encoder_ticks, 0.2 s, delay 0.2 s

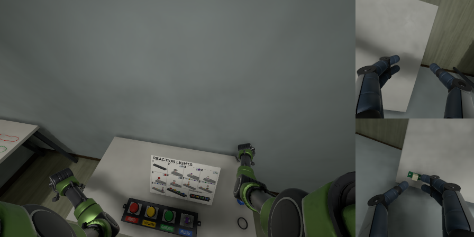R joints 31 20 48 -40 -44 -106, 519 -526 41, 9 1 -100, -18 98 0, 25, tips 0 -21 145, 12 20 147, -12 20 146. L joints 51 5 85 -24 -58 -140, 353 610 133, 0 0 -100, 11 99 0, 62, tips 0 40 145, 12 -39 147, -12 -39 147. Torso joints 841. Base. Camera 111 -4 1025, 66 -4 -75, -6 -100 0
2396,2279,2596,1599,1550,842,25,0,-21,145,12,20,147,-12,20,146,2623,2106,3016,1770,1393,461,62,0,40,145,12,-39,147,-12,-39,147,841,0,0,2048

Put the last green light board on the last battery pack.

2397,2300,2523,1558,1591,901,25,0,-22,145,12,21,146,-12,20,146,2623,2106,3016,1770,1393,461,62,0,40,145,12,-39,147,-12,-39,147,841,0,0,2048
